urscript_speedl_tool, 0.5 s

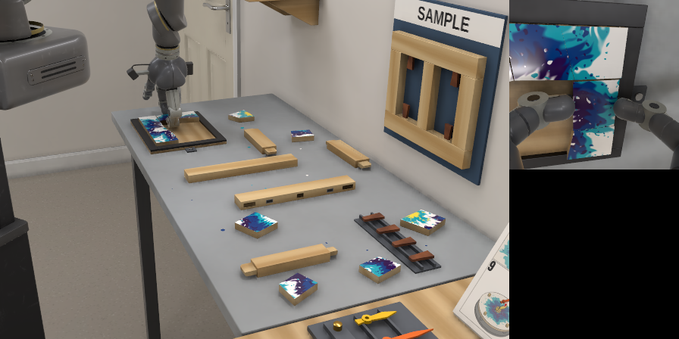R -228 517 1523, -7 98 16, -36 -17 92, 37, tips 0 -31 158, 30 122 160, 0 29 160, -30 126 155. Base. Camera 1355, 0 40 92, 100 0 0

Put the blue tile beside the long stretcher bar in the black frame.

speedl(in_tool([0.000, 0.004, 0.001, 0.00, 0.02, 0.00]), a=5)
rq_move(217)
set_thumb([0.000, -0.006, 0.002])
set_index([0.000, 0.000, 0.000])
set_middle([0.000, 0.008, 0.002])
set_ring([0.000, 0.000, 0.000])
set_base([0.000, 0.000, 0.000])
